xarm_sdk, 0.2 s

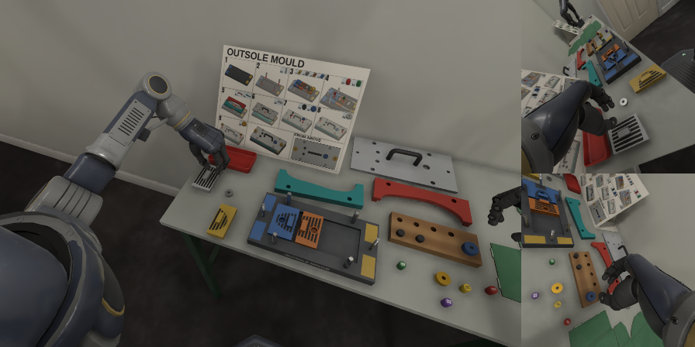R 489 -338 163, 0 0 -100, 70 71 0, 24, tips 15 27 124, 24 66 126, 6 66 125, -10 40 66, -21 39 59. L 494 307 79, 0 -8 -100, 0 100 -8, 18, tips 15 -30 124, 23 -63 126, 6 -63 125, -10 -40 66, -22 -39 59. Base. Camera 106 26 607, 60 22 -77, 34 -94 0
right.set_servo_cartesian([489.0, -338.2, 162.7, 180.0, 0.1, 135.2])
right.set_gripper_position(212)
right.move_thumb(14.7, 27.1, 124.4)
right.move_index(24.0, 66.1, 125.9)
right.move_middle(6.3, 65.9, 125.3)
right.move_ring(-9.6, 39.9, 65.8)
right.move_little(-21.4, 38.7, 59.2)
left.set_servo_cartesian([494.3, 306.7, 78.7, -175.7, -0.1, -179.8])
left.set_gripper_position(158)
left.move_thumb(14.9, -30.3, 124.1)
left.move_index(23.5, -63.0, 125.7)
left.move_middle(5.9, -63.2, 125.5)
left.move_ring(-9.7, -40.0, 66.0)
left.move_little(-21.5, -39.2, 59.3)
base.move(0.0, 0.0, 0.0)

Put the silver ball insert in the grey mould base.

right.set_servo_cartesian([489.1, -338.4, 162.4, 180.0, 0.1, 135.2])
right.set_gripper_position(214)
right.move_thumb(14.7, 27.2, 124.4)
right.move_middle(6.3, 66.0, 125.3)
right.move_ring(-9.7, 40.1, 65.4)
right.move_little(-21.2, 38.8, 59.2)
left.set_servo_cartesian([500.8, 333.4, 62.0, -176.1, -0.2, -179.9])
left.set_gripper_position(157)
left.move_thumb(15.0, -30.7, 124.1)
left.move_ring(-9.7, -40.0, 66.1)
left.move_little(-21.4, -39.3, 59.3)
base.move(0.0, 0.1, 0.0)
